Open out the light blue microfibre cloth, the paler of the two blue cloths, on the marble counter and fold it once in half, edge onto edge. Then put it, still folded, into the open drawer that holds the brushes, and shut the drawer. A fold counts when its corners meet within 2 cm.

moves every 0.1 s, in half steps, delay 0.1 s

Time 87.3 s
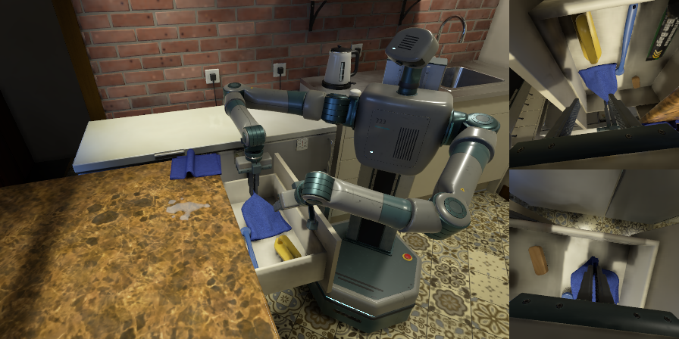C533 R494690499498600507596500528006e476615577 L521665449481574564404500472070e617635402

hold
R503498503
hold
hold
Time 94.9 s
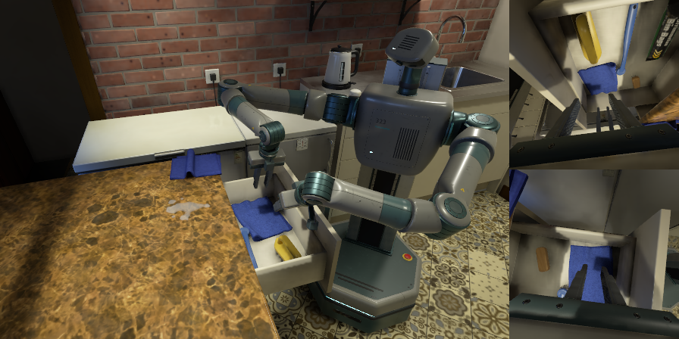C533 R502676497487597522596506529032e472604557 L521665449481574564404500472070e617635402

hold
R507490499
hold
R502496501
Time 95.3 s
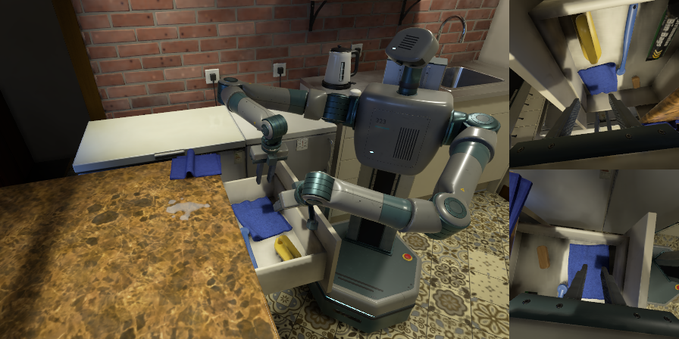C533 R504674497488597522596505529032e472603556 L521665449481574564404500472070e617635402

hold
hold
R499480506496500498505 L513490501493498501491
R497460512495500496516 L522482499484498502472
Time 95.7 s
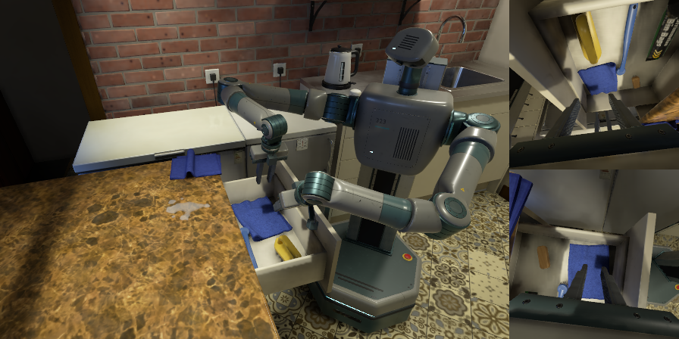C533 R503673497488597522596505529036e472603557 L522665449481575564404500472065e617635402

R496430520494500495500 L538468497472496503500
R492408527492500492510 L551460499463494503486
R491392531491500491500 L564460498456494505500
R490390533491500491506 L572466499456492506490
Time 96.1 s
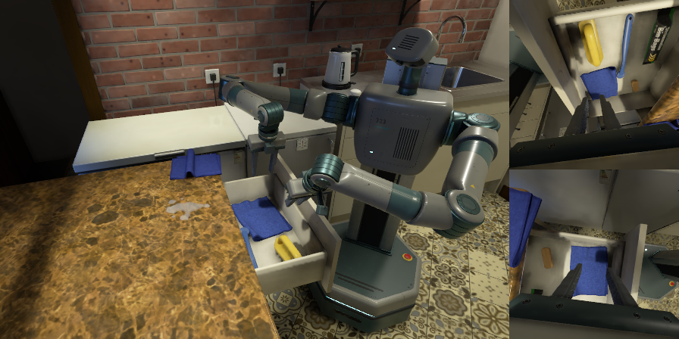C533 R502663500491598518596503528058e473603563 L527660449478583551405494470028e621630398

R491404529492500492500 L581480501455492508500
R492424523 L585492501454492510491
R496452514497500497500 L589500502456492511500
L589504502456494511493
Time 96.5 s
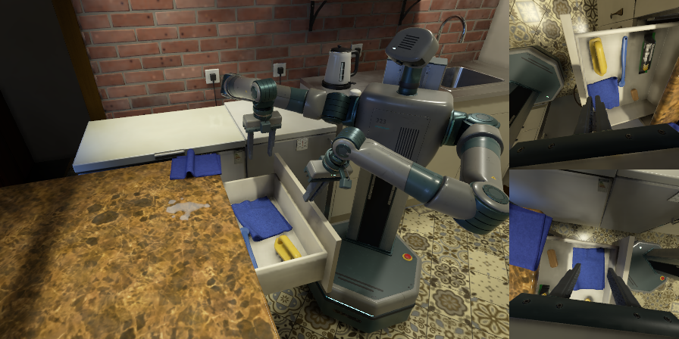C533 R500647504496599513596500528064e475603572 L541658448471593524407479469007e632618391

R501490503 L582512502458494510500
L572526501463494510500
L553556499473496506500
L534584498
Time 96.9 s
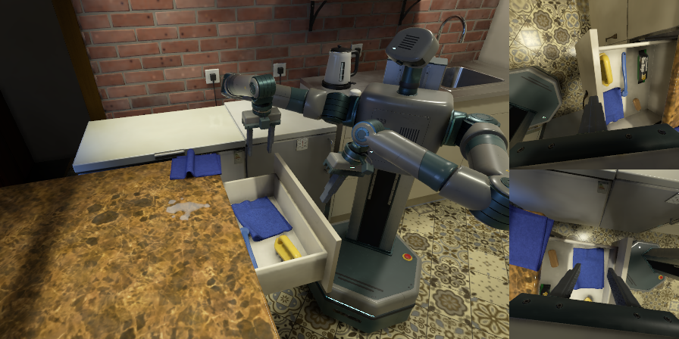C533 R500646505496599513596500528064e476603572 L553662449464593502410466472000e637613388

L518608495
L505612494
L487588490
L466556487
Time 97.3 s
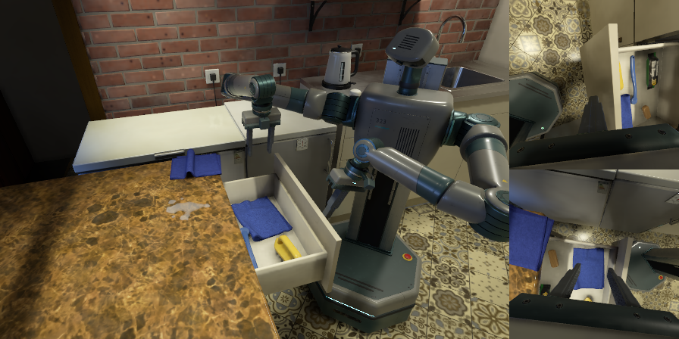C533 R500646504496599513596500528064e475603572 L554679447465594500410466472000e638624388

L445526482498500504500
L428512479497498507500
L411504473493498515500
L394502468490498522500
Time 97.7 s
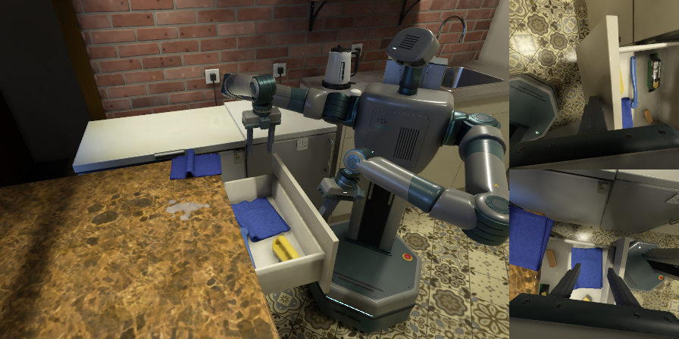C533 R500646504496599513596500528064e476603572 L544682444462592499411463472000e634627390

L386502467487498525500
L384500466486498527500
L386498467485498528500
L387496465485498528500
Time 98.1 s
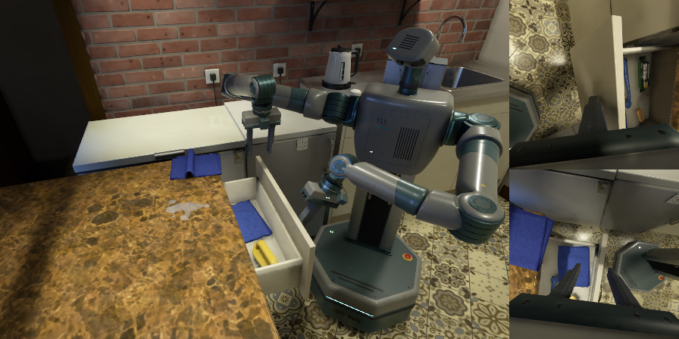C533 R500646504496599513596500528064e475603572 L525683439450586492418450474000e627629394

L388494466486498527500
L390494466488498523500
L394494468488498521500
L394494468488496521500
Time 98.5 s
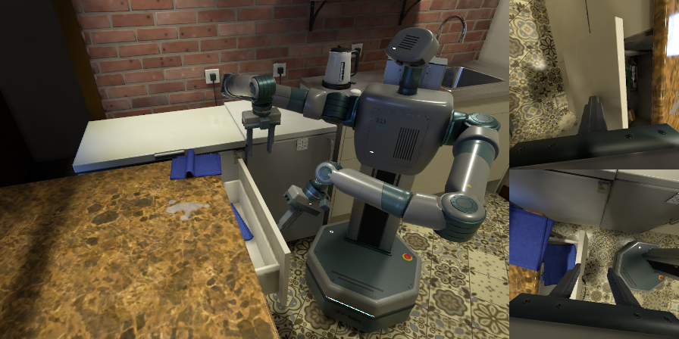C533 R500646504496599513596500528064e475603572 L507683433439578486425438477000e621632399

R504498502 L396494469488496521500
L397494470489498519500
L413496474
L433496479495500506500
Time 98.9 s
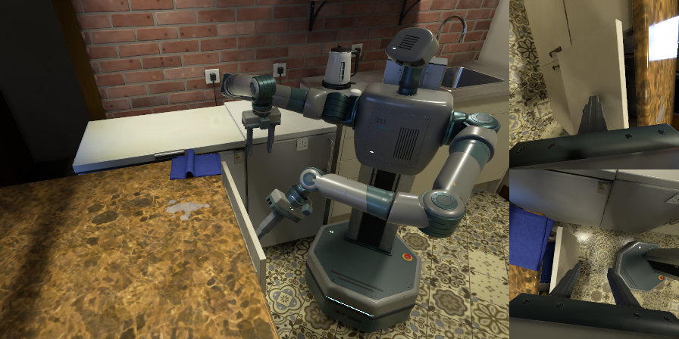C533 R500646504496599513596500528064e475602572 L490683428432571481432429480000e613635405

L454496486
L469496491
L483496494499500502500
hold
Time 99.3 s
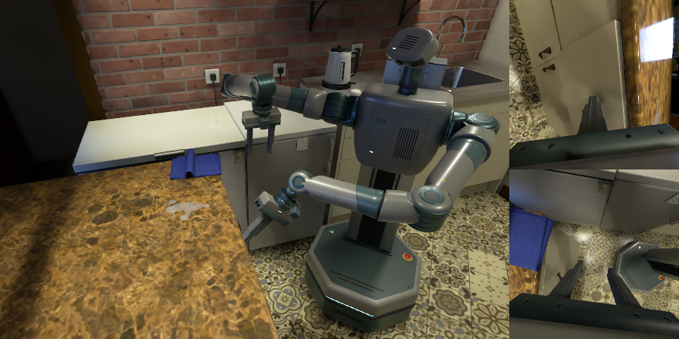C533 R500646505496599513596500528064e475602572 L484683427432570480433429481000e609634409

L498496499
hold
hold
hold
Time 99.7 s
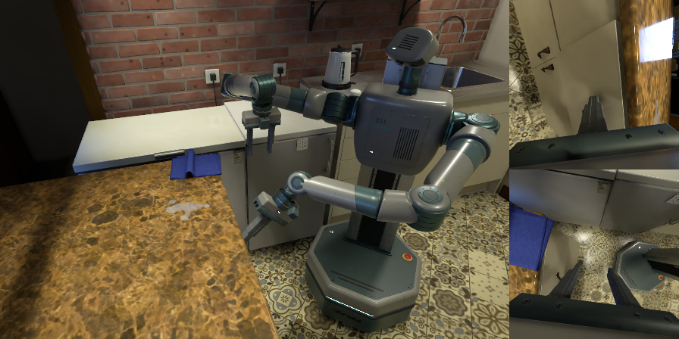C533 R500646505496599513596500528064e475602572 L483683426431570480433428481000e609634409

L500496500
L498496499
L496496498
L493496497
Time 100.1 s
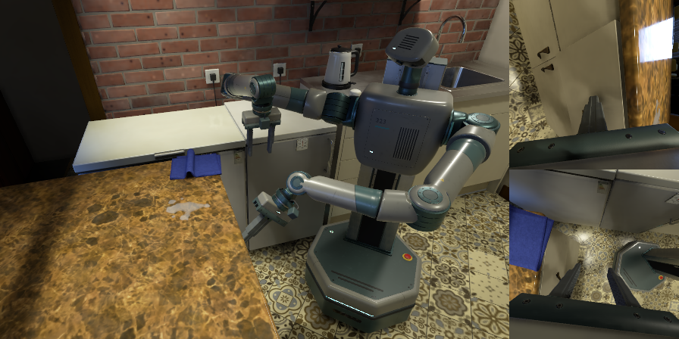C533 R500646504496599513596500528064e475602572 L483683426431570480433428481000e609634409

L490496498
L488496497
L488496497
L486496496
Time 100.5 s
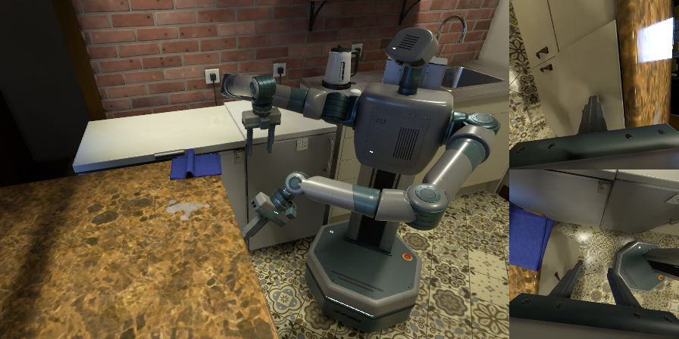C533 R500646504496599513596500528064e475602572 L481683426431570480433429481000e607634411

L486496496
L486496496
L488498497
L491498496
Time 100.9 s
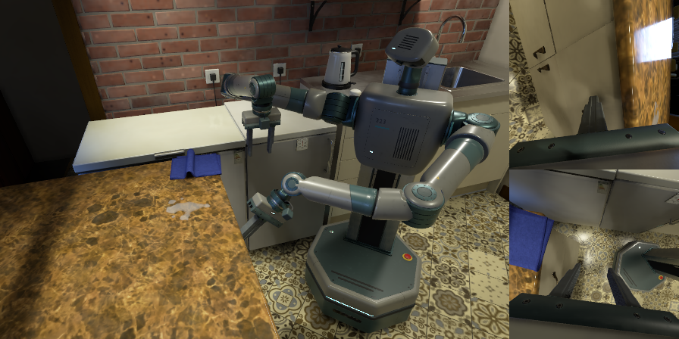C533 R500646505496599513596500528064e475602572 L478682425431570480433428481000e606634412

L491498496
L491498496
L490498498
L502498501
